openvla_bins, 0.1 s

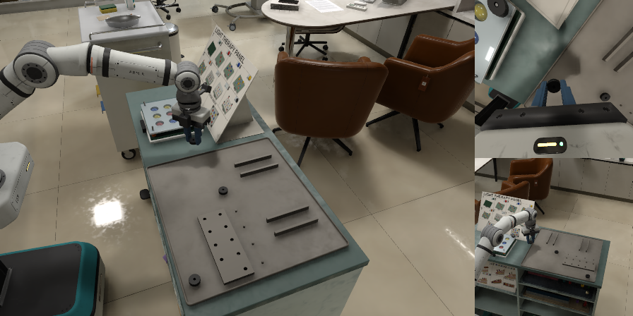R -142 -61 1103, -1 74 67, 90 30 -33, 25. Base. Camera 781, 1 -75 -66

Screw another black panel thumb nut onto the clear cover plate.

121 118 132 128 112 114 0 128 128 128
